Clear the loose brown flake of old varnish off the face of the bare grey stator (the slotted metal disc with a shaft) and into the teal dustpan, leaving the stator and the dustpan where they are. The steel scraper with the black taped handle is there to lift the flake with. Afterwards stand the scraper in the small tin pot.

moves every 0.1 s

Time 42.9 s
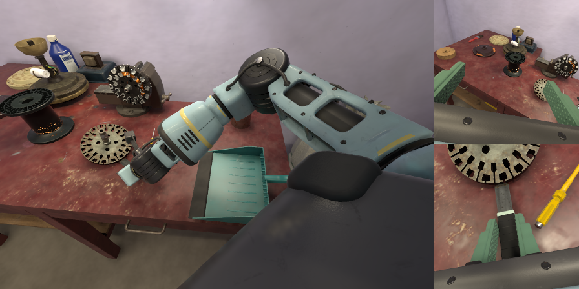C546 R429626342444569546561498579025e523548338 L371506243462526589592510537110e392536131

hold
hold
R498498502
R500498502
R502499500
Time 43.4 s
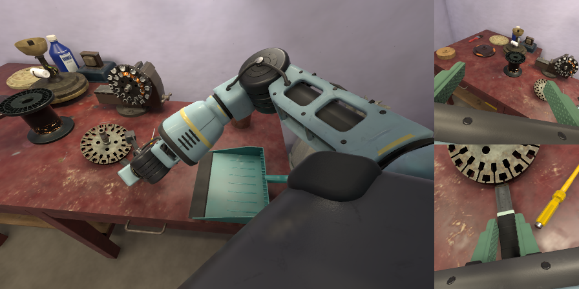C546 R430625342443569546561498579025e524548338 L371506243462526589592510537110e392536131

R504499498
R505499496
R506500495
R506500495
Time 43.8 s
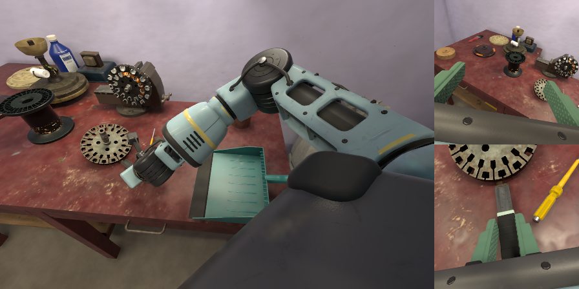C546 R432625340443568546561498579025e525548339 L371506243462526589592510537110e392536131

R506500495
R504500497
R503500498
hold
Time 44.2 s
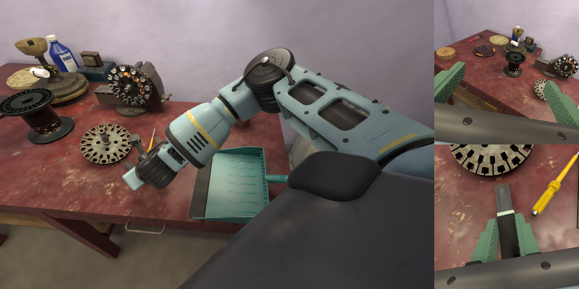C546 R434625339443568546561498579025e527548339 L371506243462526589592510537110e392536131

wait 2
R499500501
R497500502501500501500
R496501502
R495501503502501501500
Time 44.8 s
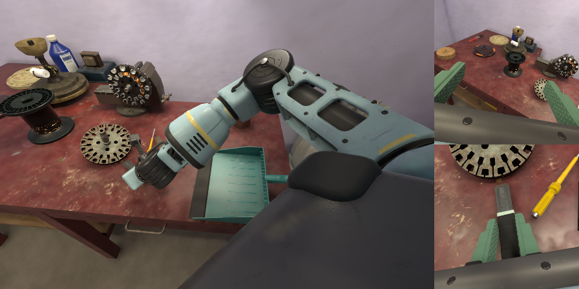C546 R433626340443567547561498579025e526548339 L371506243462526589592510537110e392536131

R494501504502501502500
R494501504502500502500
R495500504501500502500
R495500503
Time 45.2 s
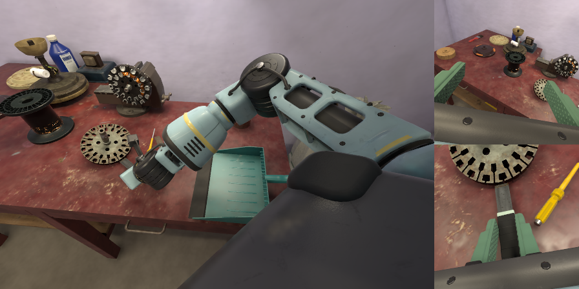C546 R430626342441564549562497578025e525550338 L372506243462526589592510537110e392536131

R497500503501500501500
R497498503
R496497504
hold
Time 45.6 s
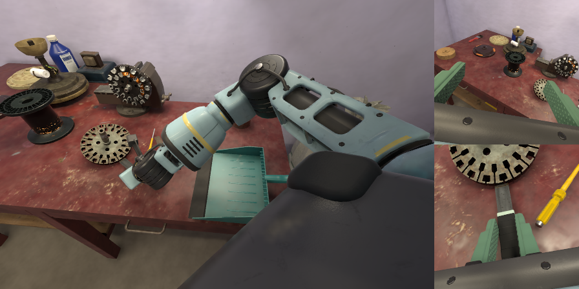C546 R429626342441565549562497579025e524550338 L372506243462526589592510537110e392536131

R496497504
R496497504
R495497505
R496497504
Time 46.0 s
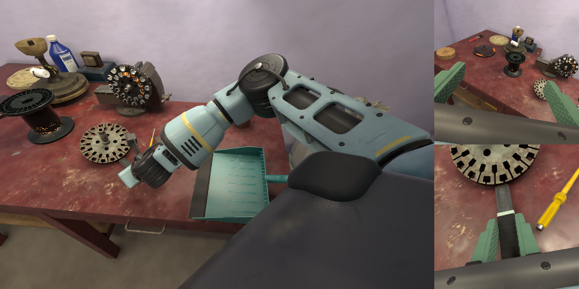C546 R428626343441564549562497578025e524550338 L371506243462526589592510537110e392536131

hold
R498498502
hold
hold
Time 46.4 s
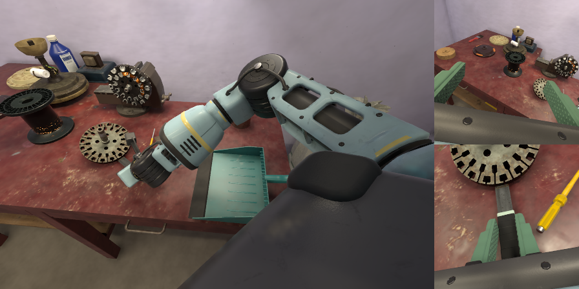C546 R428625343441564549562497578025e524550338 L371506243462526589592510537110e392536131

R500498501
R502498499
R505499497
R507500494
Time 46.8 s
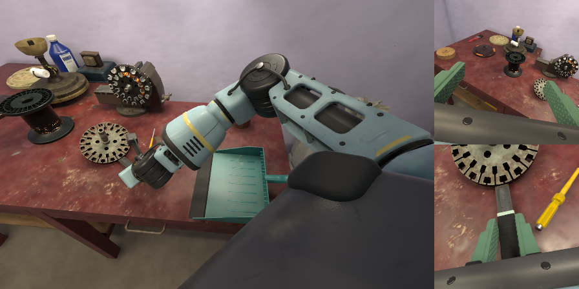C546 R430625342441563549562497578025e525550338 L372506243462526589592510537110e392536131

R508500493e502498501
R508500494
R506500496
R505501496
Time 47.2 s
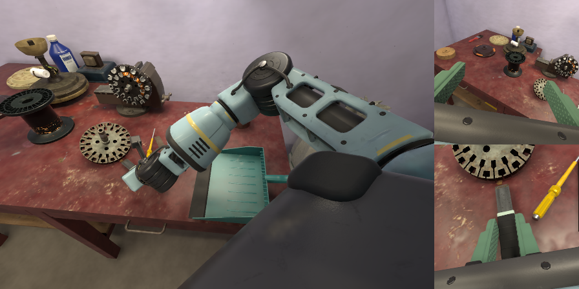C546 R432625340440563549562497578025e526550339 L372506243462526589592510537110e392536131

hold
hold
hold
R500500501499499499509
R500500502499497499500
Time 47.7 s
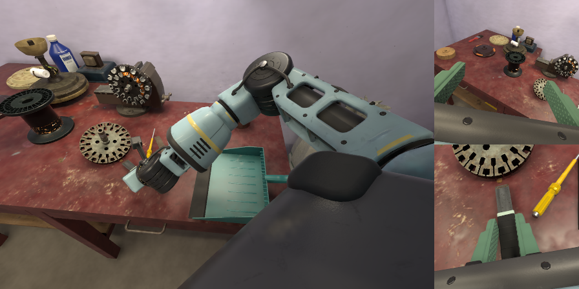C546 R433625339441564549562497579025e526549339 L371506243462526589592510537110e392536131

R499500504498495498500
R499501506498494497500
R499501505498495497500
R499501503498497498500
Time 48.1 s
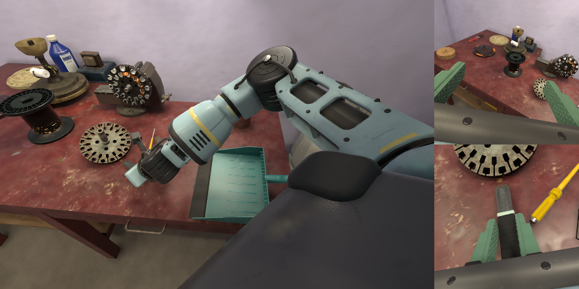C546 R433626341440568543555497583026e528547340 L371506243462526589592510537110e392536131

R499502502499498499500
R499502502
R499502501499499499500
hold
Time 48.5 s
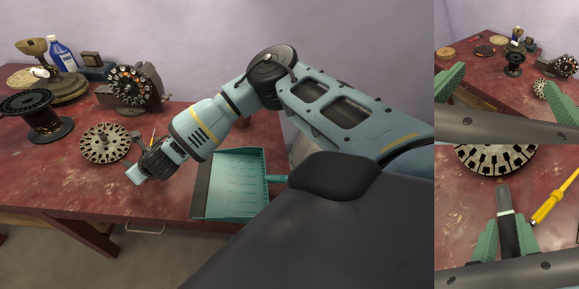C546 R432626342440569540554498584026e528546340 L372506243462526589592510537110e392536131

R500500500500500500509
R500500500500500500500
R500500500
hold
hold
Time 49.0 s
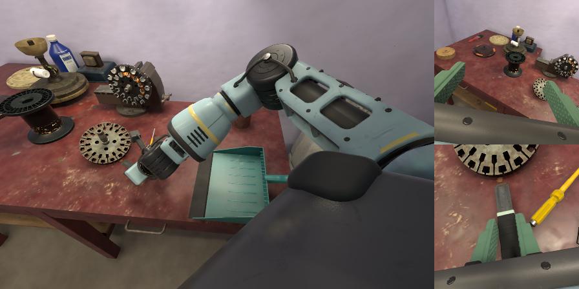C546 R432626342440569540553498584026e528546340 L371506243462526589592510537110e392536131

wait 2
R499500501
R498501501
R497501502
hold
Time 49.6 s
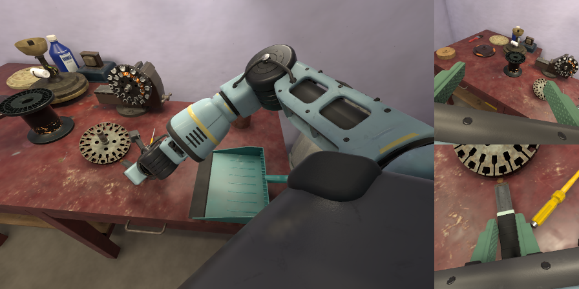C546 R431627343440569540553498584026e527547339 L371506243462526589592510537110e392536131

R498500501
hold
R499500501
hold
